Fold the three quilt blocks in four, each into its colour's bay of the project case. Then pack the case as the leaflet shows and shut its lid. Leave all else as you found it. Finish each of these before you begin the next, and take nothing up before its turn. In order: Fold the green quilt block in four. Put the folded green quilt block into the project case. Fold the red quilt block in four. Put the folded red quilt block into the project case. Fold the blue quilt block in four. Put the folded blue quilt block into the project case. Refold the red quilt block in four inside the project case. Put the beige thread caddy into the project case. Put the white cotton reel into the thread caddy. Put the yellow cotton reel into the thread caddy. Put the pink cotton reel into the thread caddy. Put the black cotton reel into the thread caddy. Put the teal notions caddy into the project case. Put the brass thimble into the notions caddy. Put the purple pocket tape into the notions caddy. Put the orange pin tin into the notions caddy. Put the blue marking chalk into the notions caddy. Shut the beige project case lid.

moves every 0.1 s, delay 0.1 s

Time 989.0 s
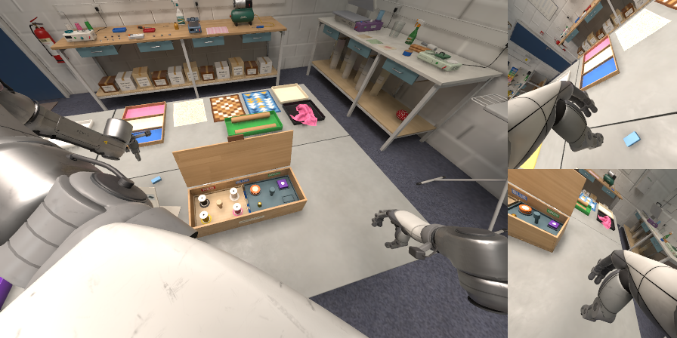C552 R608643293500600492501508600051t513517634i525585635m506585635r489543571e653535219 L360651388489599489563499422042t514478634i525420636m507420635r489457571e374531318 E530553

L501498498500500500500
hold
L500499499
L500502499
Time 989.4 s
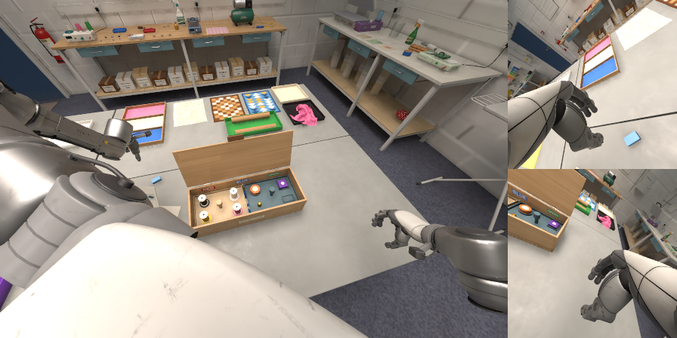C552 R608643293500600492501508600051t513517634i525585635m506585635r489543571e653535219 L360651388489599489563499422042t514478634i525420636m507420635r489457571e374532318 E530553

L498513497500499500500e502511507
L496531495500498499500e504522512
L496548494501497499500e508536519
L498559493e514542523
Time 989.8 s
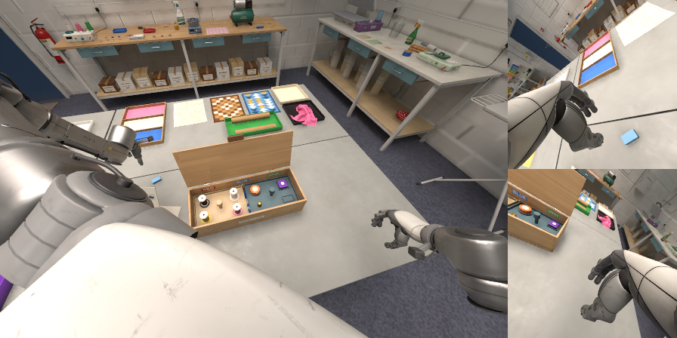C552 R608643293500600492501508600051t513517634i525585635m506585635r489543571e653535219 L359661388490599489564498423042t514478634i525420636m507420635r489457571e374537321 E530553

L502558495500501501500e519543526
L506548497500503501500e519538522
L507532498500503501500e516527516
L504515498e510516510
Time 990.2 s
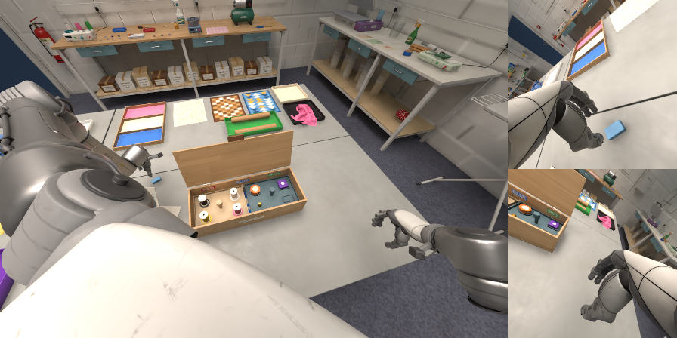C553 R608643293500600492501508600051t513517634i525585635m506585635r489543571e653535218 L360684386490599489563498423042t514478634i525420636m507420635r489457571e381554330 E530553

L501504498
hold
L500498499
hold
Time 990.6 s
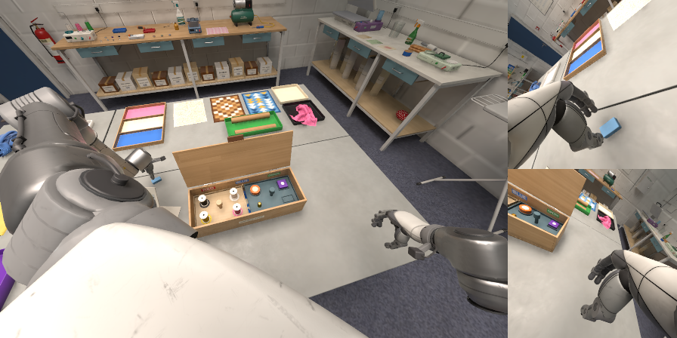C552 R608643293500600493501508600051t513517634i525585635m506585635r489543571e653535219 L361687386489599489563498422042t514478634i525420636m507420635r489457571e383558332 E530553

hold
hold
L501498499
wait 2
L501508498
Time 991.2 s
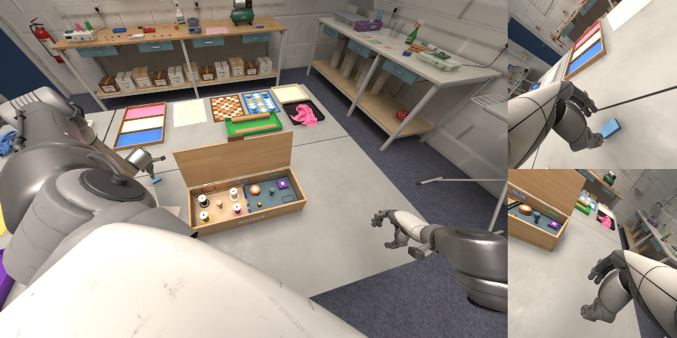C552 R608643293500600492501508600051t513517634i525585635m506585635r489543571e653535219 L361687386489599489563498422042t514478634i525420636m507420635r489457571e383558332 E530553

L501518498501500500500e501523498
L501523498e501528496
L499521498501501500500e501525495
L500512498
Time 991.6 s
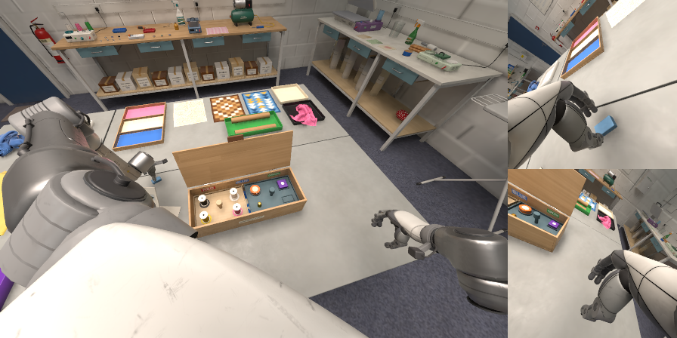C552 R608643293500600492501508600051t513517634i525585635m506585635r489543571e653535219 L361693386489599489563498422042t514478634i525420636m507420635r489457571e384565331 E530553

L501503498501500500500
hold
hold
L500503499
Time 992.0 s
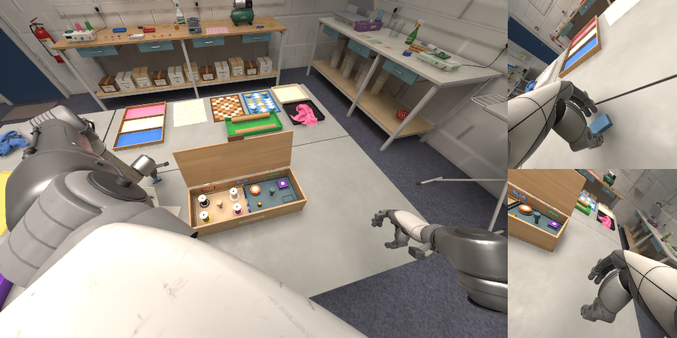C552 R608643293500600492501508600051t513517634i525585635m506585635r489543571e653535219 L361697386489599490562499422042t514478634i525420636m507420635r489457571e384568331 E530553

L500507499
L500509499
L500508499
hold
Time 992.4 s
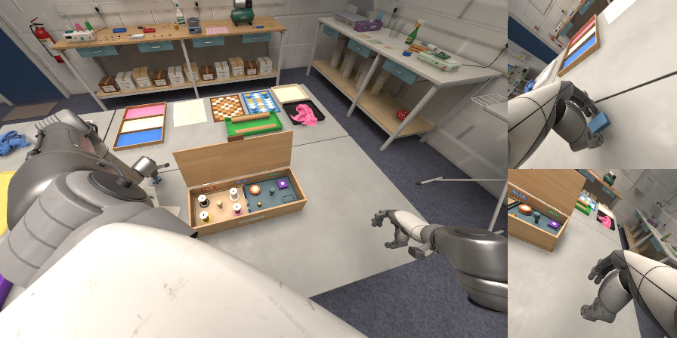C552 R608643293500600492501508600051t513517634i525585635m506585635r489543571e653535219 L361700386489599490562499422042t514478634i525420636m507420635r489457571e385571330 E530553

L501500498
L501499498
hold
Lt500497500i500503500m500502500
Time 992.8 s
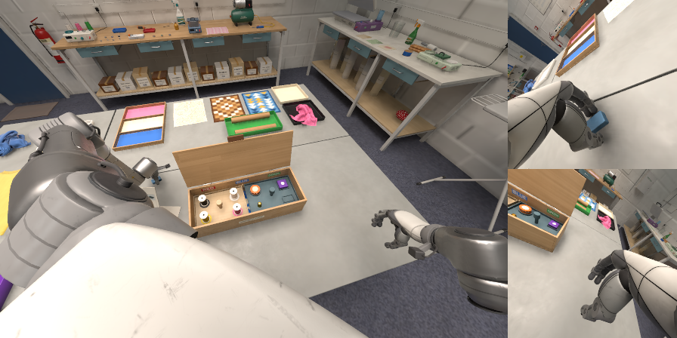C552 R608643293500600492501508600051t513517634i525585635m506585635r489543571e653535219 L361701386489599490562499422042t514478634i525420636m507420635r489457571e385573330 E530553

Lt501494500i500506500m500505500
Li500506500m500508500
Lt501495500i500507500m500505500
Lt501496500i500506500m500505500
Lt501496500
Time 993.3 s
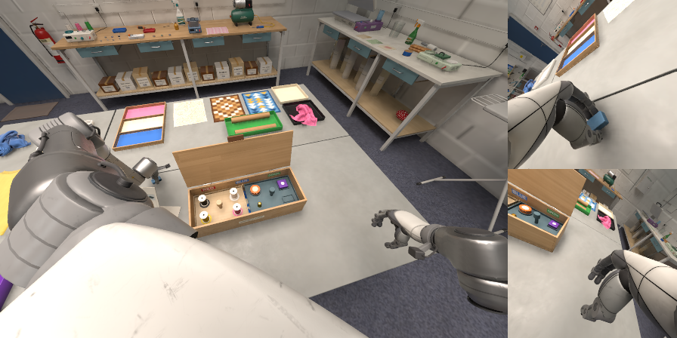C552 R608643293500600492501508600051t513517634i525585635m506585635r489543571e653535219 L361701386489599490562499422029t515472634i525427636m507428635r489457571e385573330 E530553

Lt500496499i500503499m500502499
Lt501487497i499507498m499506498r500500498
Lt502479493i499511496m499510496r500500497
Lt502480494r500500497
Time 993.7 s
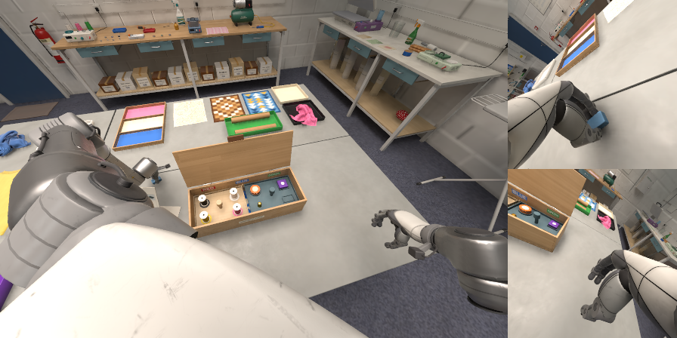C552 R608643293500600492501508600051t513517634i525585635m506585635r489543571e653535219 L361701386489599490562499422022t515468634i525431635m507430635r489457570e385573330 E530553

Lt501482495m500509497r500500497
Lt501484495i499510497r500500497
Lt501484496i499509498m500508498r500500497
Lt501486496i499508498m500507498r500499497
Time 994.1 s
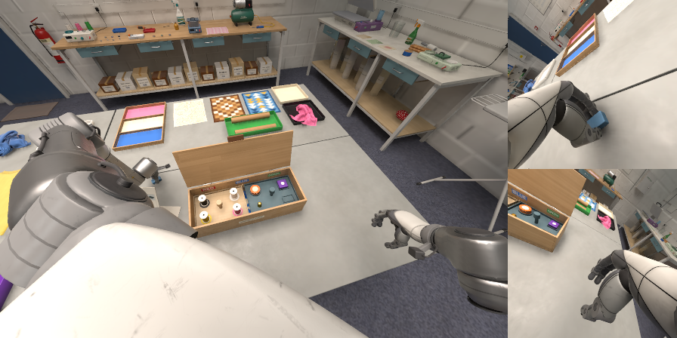C552 R608643293500600492501508600051t513517634i525585635m506585635r489543571e653535219 L361701386489599490562499422021t515468634i526431635m507431635r489456566e385573330 E530553

Lt501487496i499507498r500499497
Lt500490497i499506498m499505498r500499497
Lt500492498i499505499m499504499
Lt500492498i499504499m500503499r500499498
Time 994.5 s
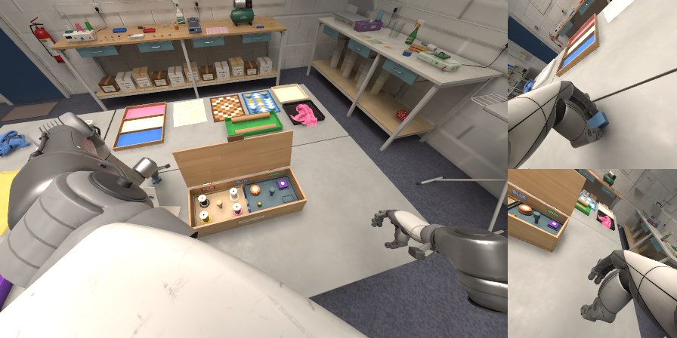C552 R608643293500600492501508600051t513517634i525585635m506585635r489543571e653535219 L361701386489599490562499422022t515469634i526432635m507431635r489455562e385573330 E530553

L500496499t500490498m500504499
L500493498t500491498r500498499
L500490499t500491498
L500488499t500492498m500504498
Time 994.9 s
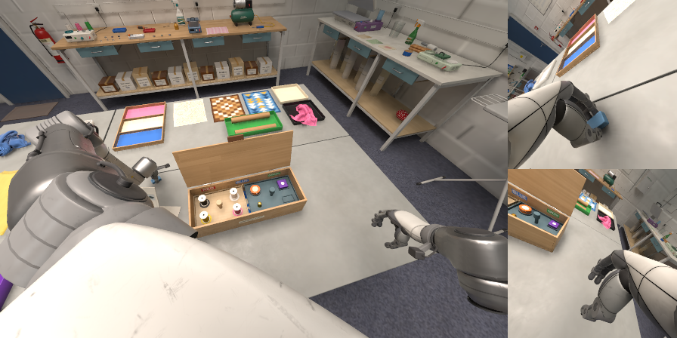C552 R608643293500600492501508600051t513517634i525585635m506585635r489543571e653535219 L361700386489599490562499422022t515469634i526431635m507431635r489454560e384572330 E530553

L500487499t500493498
L501487499t500493498i499504499r500501500
L501489499t500492498m500503499r500501501
L500492499t500489498i499505499m500504499
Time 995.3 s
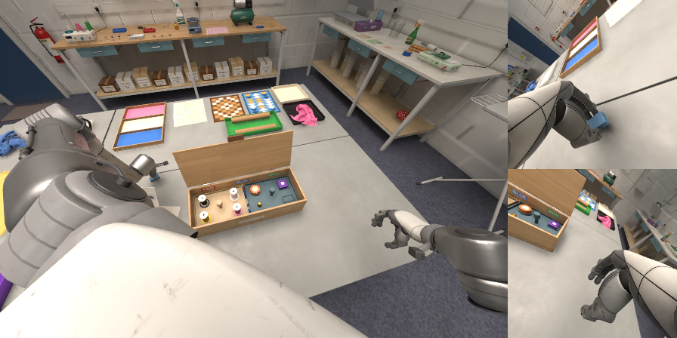C552 R608643293500600492501508600051t513517634i525585635m506585635r489543571e653535219 L361695386489599490562499422022t515470634i525431635m507431635r489454560e383567330 E530553

Lt501488497m499505498
Lt501488497i499506498r500499499
Lt500490497
Lt500491498i500505499m500504499
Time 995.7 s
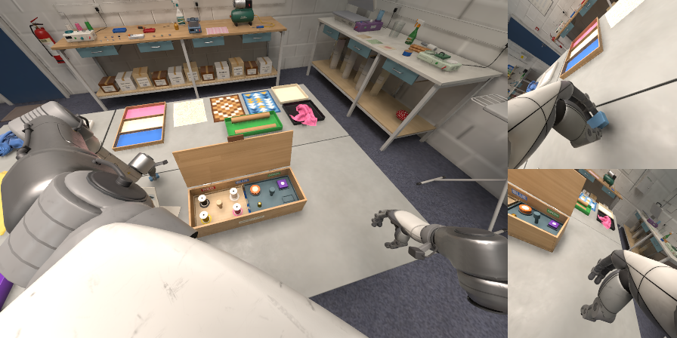C552 R608643293500600492501508600051t513517634i525585635m506585635r489543571e653535219 L361694386489599490562499422022t515469634i525431635m506431635r489453561e383565330 E530553

L501497499t500491498
L500488499t500489497m500505498
L499478499t500490497i499505498m500505498
L500468500t500491498m500504498
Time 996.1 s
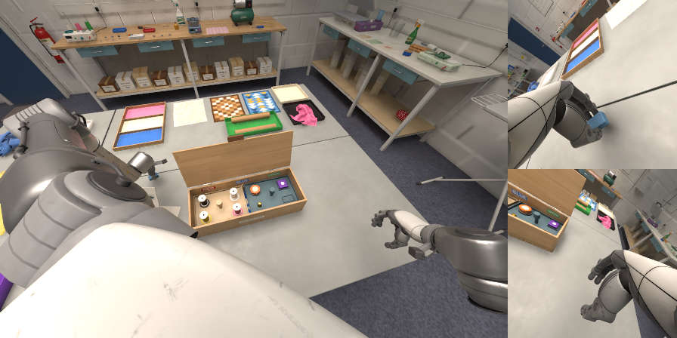C553 R608643293500600492501508600051t513517634i525585635m506585635r489543571e653535219 L361690386489599490562499422022t515469634i526431636m507431635r489453560e382563330 E530553

L500461501t500492499i499504499
L499459501t500490498i499505499
L499460501t500488497i499506499m500505499
L500460500t500490497i499505498
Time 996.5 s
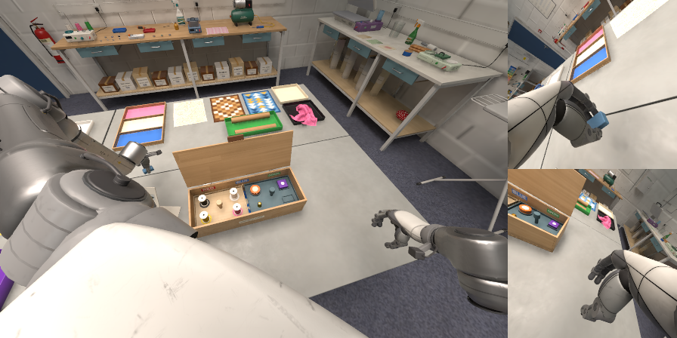C552 R608643293500600492501508600051t513517634i525585635m506585635r489543571e653535219 L361675387489599490562499422022t515469634i525431636m507431635r489453560e379550328 E530553

L500460500t500492498i500504499m500504499
L500461501t500494498m500503498
L500462501t500494499i500503500m500503499r500501501
L501463500499502500500t500494499i499503499r500501502
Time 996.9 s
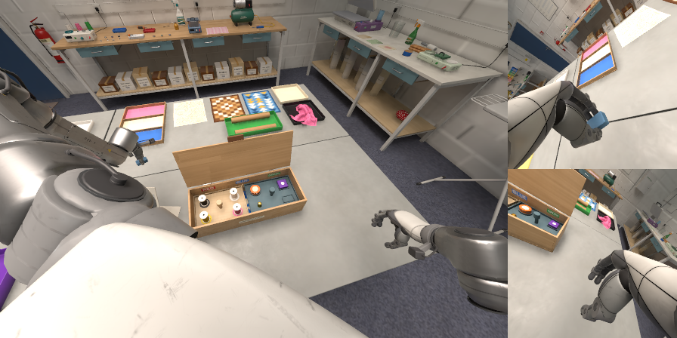C552 R608643293500600492501508600051t513517634i525585635m506585635r489543571e653535219 L361658388489599490562499422022t515470634i526431636m507431635r489453560e376536323 E530553

L502463500499504500500t500492498i499504499
L507461501498506499500t500493498
L512460501497507499500t500494498i500503499
L517461501497508500500t500494499
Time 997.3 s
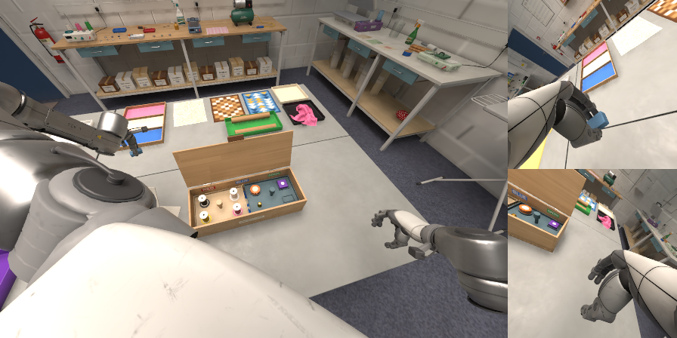C552 R608643293500600492501508600051t513517634i525585635m506585635r489543571e653535219 L363642389489599489557497418022t515469634i525431636m507431635r489454562e374525316 E530553

L522462502498508500500t500493499
L525465502497508499500t500490498i499504499m499504498
L526468502497508499500t500490498r500500499
L526472501498508499500t500492498
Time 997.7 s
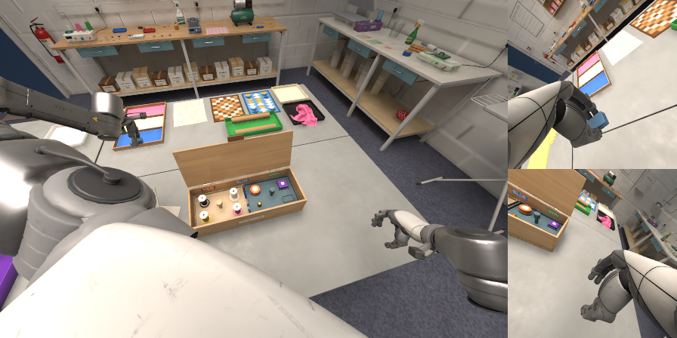C552 R608643293500600492501508600051t513517634i525585635m506585635r489543571e653535219 L372627390488598487546494412022t515469634i525431635m507431635r489454562e373517309 E530553

L526476500498507499500t500493498
L527479499498507499500t500493498i500504499m500503499
L528480500498506499500t500492498e498500496
L530481500499506499500t500490498m500504499
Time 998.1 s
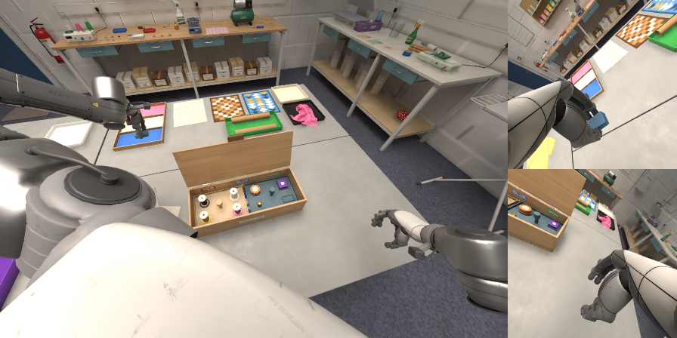C552 R608643293500600492501508600051t513517634i525585635m506585635r489543571e653535219 L383617391487598485536491407022t515469634i526431636m507431635r489454561e373513306 E530553

L532482499499506498500t500490498i499505499
L534483498499506499500t500490498r500499499
L537483499499506499500t500491498i499505499
L539486498499506499500t500493498i499504499
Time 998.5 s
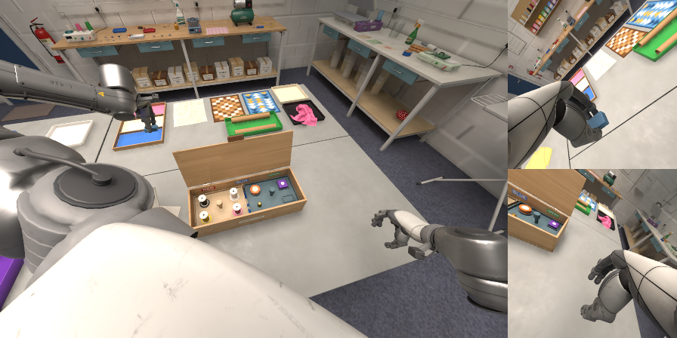C552 R608643293500600492501508600051t513517634i525585635m506585635r489543571e653535219 L397610391488598485528489405022t515469634i525431636m507430635r489453561e372513304 E530553

L540489498499505498500t499494499i500503499m500503499r500501501
L541490498499505498500t499496499r500501502
L541492497499506499500t499496499i500502499m500502499r500501503
L536495497499505499500t499496499r500501503
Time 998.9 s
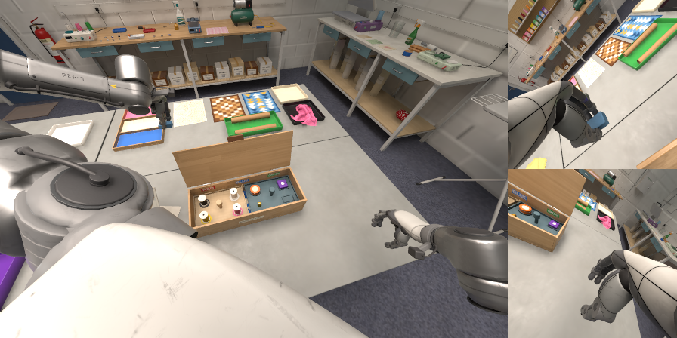C552 R608643293500600492501508600051t513517634i525585635m506585635r489543571e652535219 L415606390488598485520487403023t515470634i526431636m507431635r489454562e373515308 E530553

L527497497499504499500t500495499
L514498498t500492498i499503499m500503499
Lt500490497i499504499m500504498r500500499
Lt500490497r500499498
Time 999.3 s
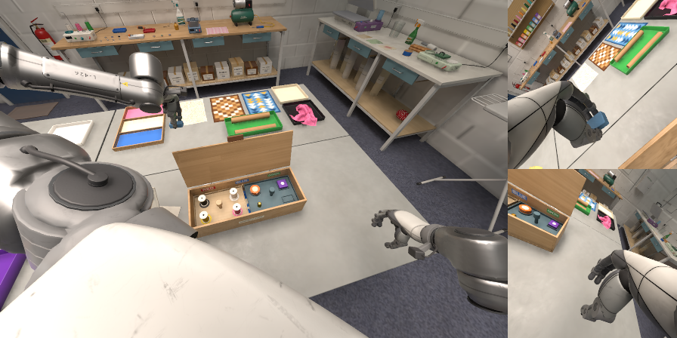C552 R608643293500600492501508600051t513517634i525585635m506585635r489543571e652535219 L424605390488598484515486402023t515469634i525431635m507431635r489455564e375517313 E530553

Lt500489497i500506499m499505498r500499497
Lt500487497i499507499m499507498
Lt500485496i499508498
L506499499t500486497i499507498
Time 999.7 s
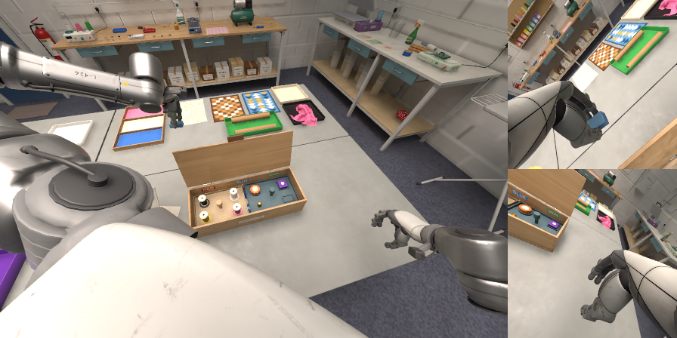C552 R608643293500600492501508600051t513517634i525585635m506585635r489543571e653535219 L424605390488598484515486402022t515469634i525431636m507431635r489454561e375517313 E530553

L516499498t500488497i499506498m500506498r500499499
L527499498t500490497i499505498m500505498
L536498498t499492498i500504499m500504499
L541498497t499493498i500503499m500503499
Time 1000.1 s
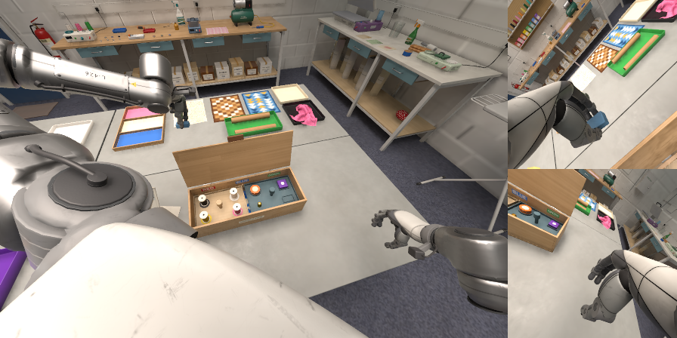C552 R608643293500600492501508600051t513517634i525585635m506585635r489543571e653535219 L432605390489598484515486402022t515469634i525431635m507431635r489453560e376519317 E530553

L541499496t499492498i500504499r500501501
L540499495t499492498m500504498
L540499495t499492498e521510529
L540499495t499492498i499504499r500500499e522511529
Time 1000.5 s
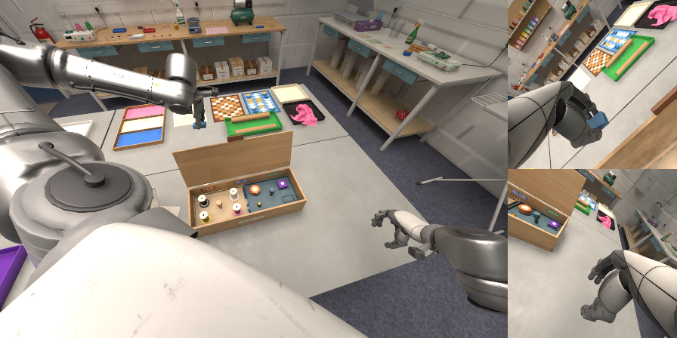C552 R608643293500600492501508600051t513517634i525585635m506585635r489543571e652535219 L450605389488598484515486402022t515469634i526431635m507431635r489454561e382525327 E530553

L539499494t499491498e523513528
L538500493t500490498i499505499e525512527
L539499493t500490498
L539499493t500490497m499505498
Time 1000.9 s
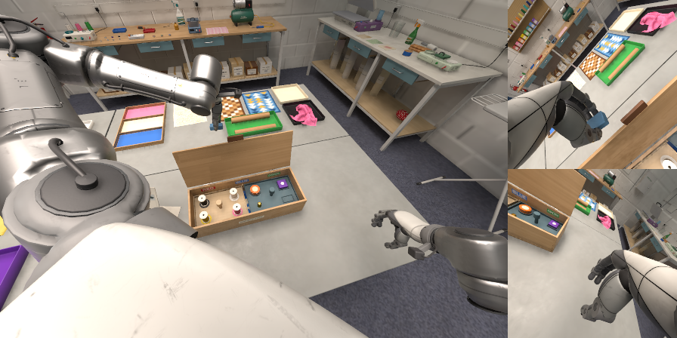C552 R608643293500600492501508600051t513517634i525585635m506585635r489543571e652535219 L466605387488598485515486402022t515469634i526431636m507431635r489454560e391529339 E530553

L539499493t499491498
L538499493t499492498i499504499m500504499
L537499493t499492498
L537499492t499492498
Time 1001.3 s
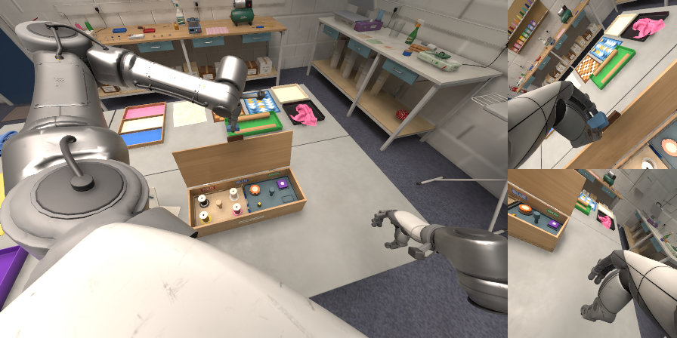C552 R608643293500600492501508600051t513517634i525585635m506585635r489543571e652535219 L483605384488598484515486402022t515469634i525431636m507431635r489454560e403534349 E530553

L537500492t499492498i500504499e536506519
L537502491500499500500t499492498
L538504491t499493498r500500501
L540508490501499500500t499493499
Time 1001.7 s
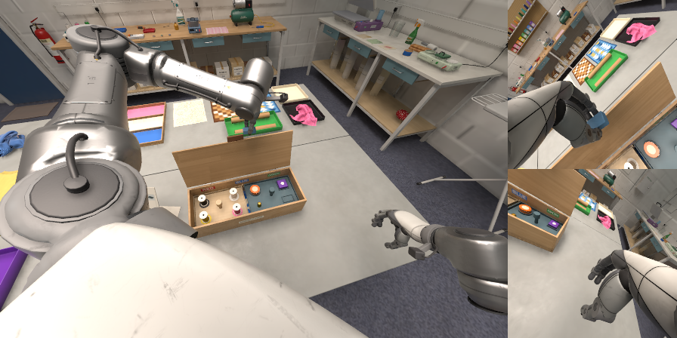C552 R608643293500600492501508600051t513517634i525585635m506585635r489543571e652535219 L499606381488598484516486402022t515469634i526431636m507431635r489454560e418537357 E530553

L540511489t499493499i499503499m500503499
L538513487501499500500t499493498r500500501
L537515487t499494498e541514510
L535517487501499499500t499495498i500502499m499502499r500501502e540513506
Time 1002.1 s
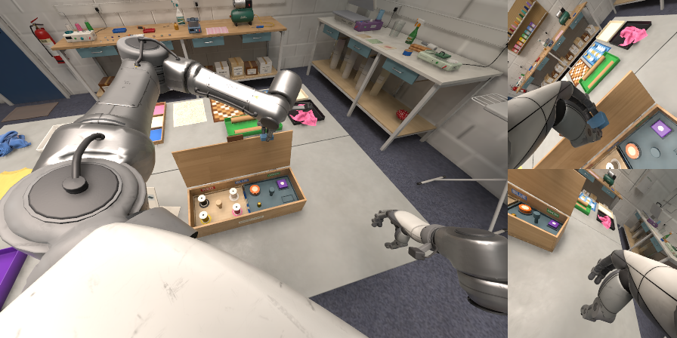C553 R608643293500600492501508600051t513517634i525585635m506585635r489543571e652535218 L516611376488598485518487402022t515469634i525431636m507431635r489454561e435543363 E530553

L533518486501499499500t499493499m499503499
L529520486t499490498i500504499m500504498
L525520486500498500500t500486496i499507498m500507497r500499499
L521521484t500486496r500499498
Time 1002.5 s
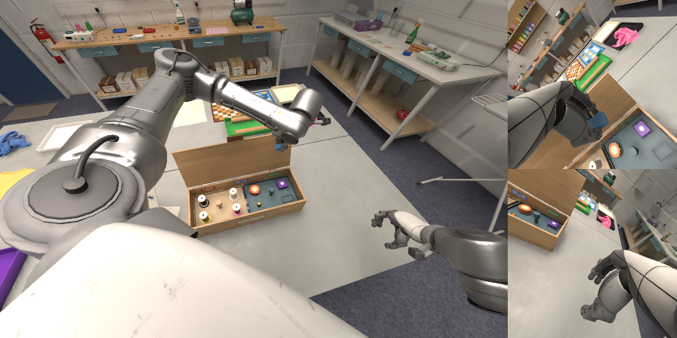C552 R608643293500600493501507600051t513517634i525585635m506585635r489543571e652535219 L530620371488598485519488403022t515469634i526431635m507431635r489455563e451550365 E530553

L517523482501499499500t500487497
L515525481501499499500t500488497i499506499
L514528479501498500500t500488497
L513531478t499488497m499506498r500499499e524521494
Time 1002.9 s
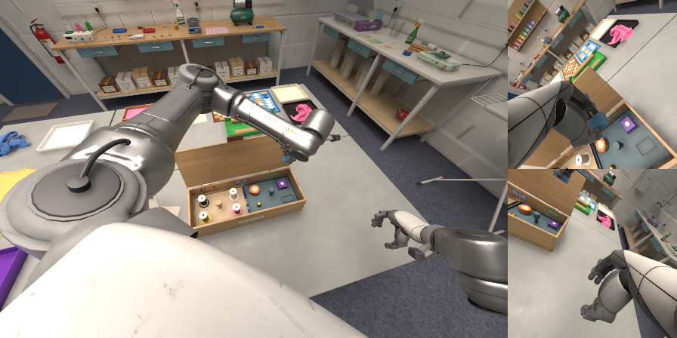C552 R608643293499600493501507600051t513517634i525585635m506585635r489543571e652535218 L538630364489598486521488403022t515469634i525431636m507431635r489454561e462558364 E530553

L512534478500499500500t499490497m500505498
L509534480500498500500t499491498i500505499m500504499
L505535484t499492498i500504499
L502536488501499500500t499492498
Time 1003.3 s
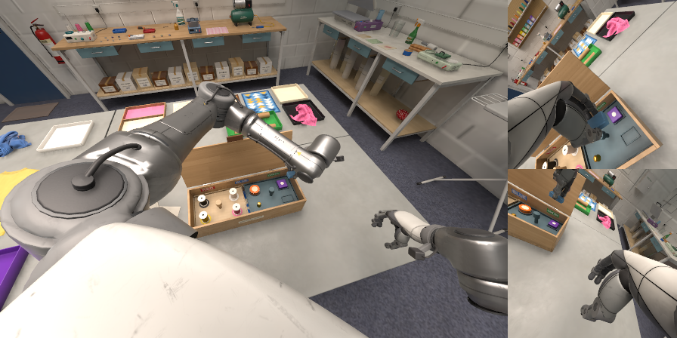C552 R607643293499600493501507600051t513517634i525585635m506585635r489543571e651535219 L543645355488598486524489404022t515469634i526431636m507431635r489453560e471568361 E530553

L500536490t499493498i499503499m500504499r500501501e509522491
L499536493t499494499m500503499e508521491
L500537495t499494499r500501502e506521491
L500535496500500499500t499494499r500501502e505520491
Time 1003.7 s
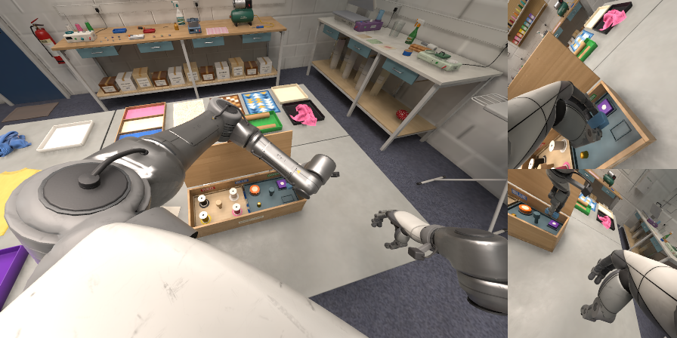C552 R607643293499600493501507600051t513517634i525585635m506585635r489543571e652535219 L544661352487598486525490404023t515470634i525431636m507431635r489454561e475578357 E530553

L499528498t499494498
L499518499t499494498i500502499
L498507500t499495499m499502499r500500501
Lt499492498i500503499m499503498
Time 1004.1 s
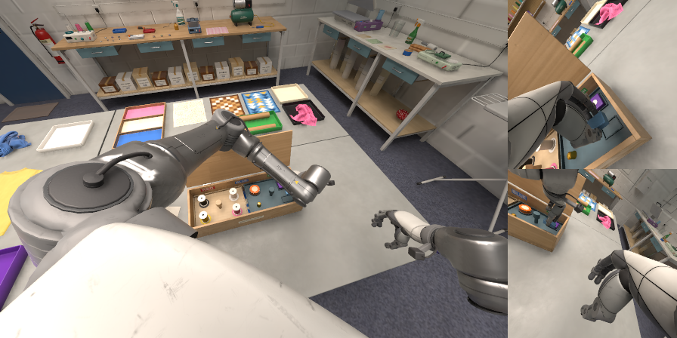C552 R607643293499600493501507600051t513517634i525585635m506585635r489543571e652535219 L545672351488598486525489404023t515470634i525431635m507431635r489455563e477585354 E530553

Lt500488497i499505499m499505498r500500499
Lt500486497i499506499m500506498r500499498
Lt500485496i499507498m500507498
Lt500486496r500499498
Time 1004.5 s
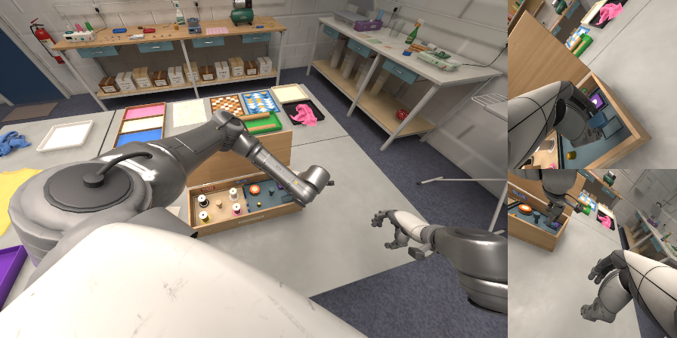C552 R607643293499600493501507600051t513517634i525585635m506585635r489543571e652535219 L545672351488598486525489404022t515469634i525431636m507431635r489454562e477586354 E530553

L497499500t499488497i499506498m500506498
Lt499490497
Lt499491498i499505499m500505498
Lt499491498
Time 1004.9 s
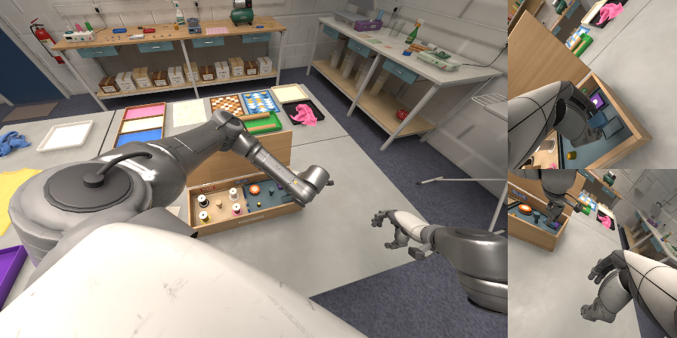C552 R607643293499600493501507600051t513517634i525585635m506585635r489543571e652535219 L544672351488598486525489404022t515469634i525431635m507431635r489453560e476586354 E530553

Lt499491498i500504499
L499500499t499492498m499504499
L499503499t499492498i500503499
L498507500t499493498m500503499r500500501
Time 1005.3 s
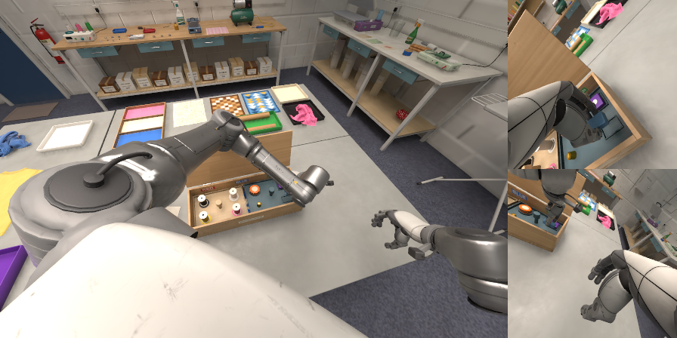C552 R607643293499600493501507600051t513517634i525585635m506585635r489543571e652535219 L544672351488598486525489404022t515469634i526431636m507431635r489453560e476586354 E530553

L498510500t499493498
L499513500t499493498r500501501
L499514499t499491498i499504499m500504498
L498514499501501500500t499490498m499505498
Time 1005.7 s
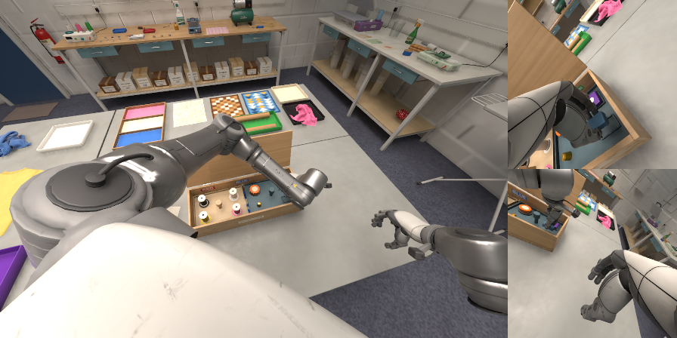C552 R607643293499600493501507600051t513517634i525585635m506585635r489543571e652535219 L544678351488598486525489404022t515469634i526431635m507431635r489454561e477588352 E530553

L498514499t499489497i499505499r500499499e504507495
L499514500t499489497e505505496
L499511500t499489497
L499507500t499490497
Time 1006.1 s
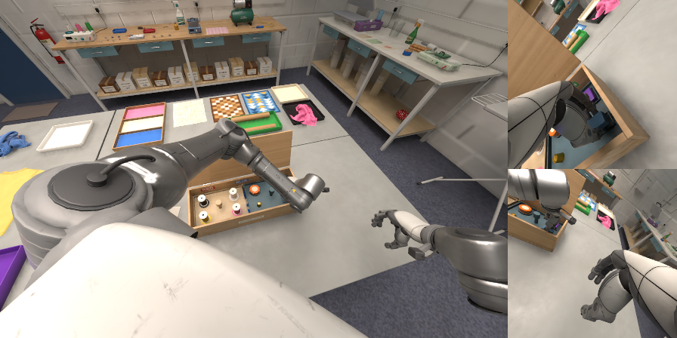C552 R607643293499600493501507600051t513517634i525585635m506585635r489543571e652535219 L544684351487598487524490403022t515469634i525431636m507431635r489453561e478591350 E530553

L499504499t499490498
Lt499491498
Lt499491498
Lt499491498i500504499
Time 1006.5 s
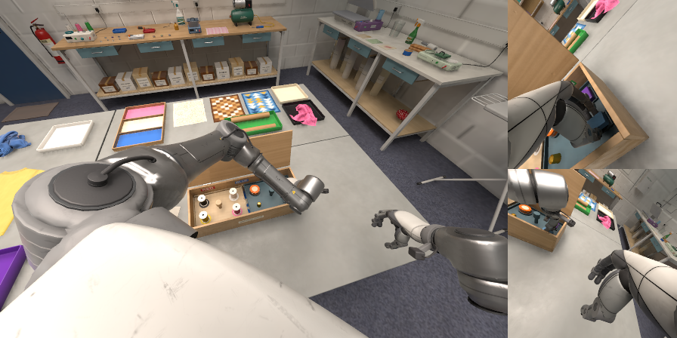C552 R607643293499600493501507600051t513517634i525585635m506585635r489543571e652535219 L544686351488598487524490403022t515469634i525431636m507431635r489453561e479593349 E530553

Lt499492498m500504499
L498500500t498492498
L498501500t498493498
L498501500t498493498i499503499m500503499r500501501
L498501500t498493498
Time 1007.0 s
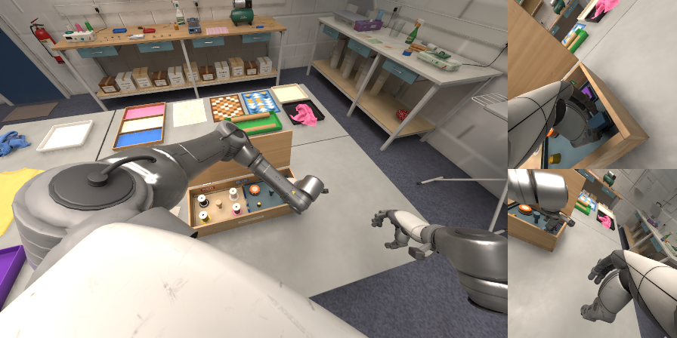C552 R607643293499600493501507600051t513517634i525585635m506585635r489543571e652535219 L544686351488598487524490403022t515469634i526431636m507431635r489453561e478593349 E530553

L498501500t498493498r500501502
L499501500t498492498m500504498r500500501
Lt499490498i500504499
Lt499489497i500505499m500505498r500499499
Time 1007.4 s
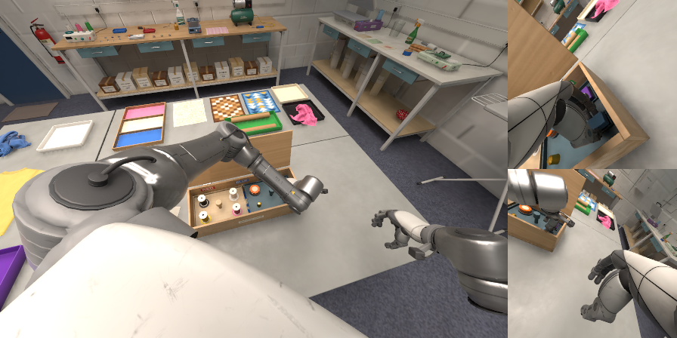C552 R607643293499600493501507600051t513517634i525585635m506585635r489543571e652535219 L544687351488598487524490403022t515470634i525431635m507431635r489454562e478593349 E530553

Lt499487497r500499498
Lt499488497
Lt499489498
L498500499t499490498
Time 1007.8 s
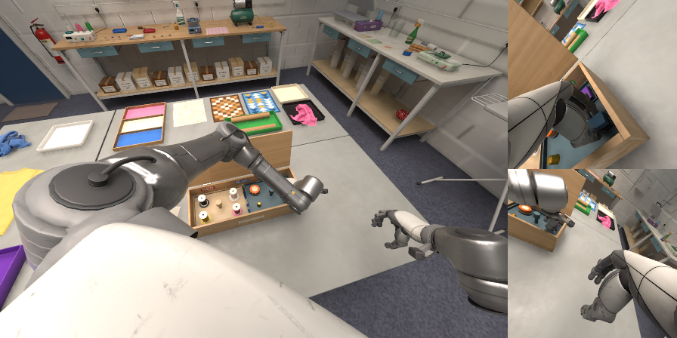C552 R608643293499600493501507600051t513517634i525585635m506585635r489543571e652535219 L544687352488598487524490403022t515469634i526431636m507431635r489453561e479593349 E530553

L498501499t498490498i499504499
Lt498492498i499503499m500504499
L498501499t498494498m500503499r500501501
Lt498495498i500502499m500502499r500501502
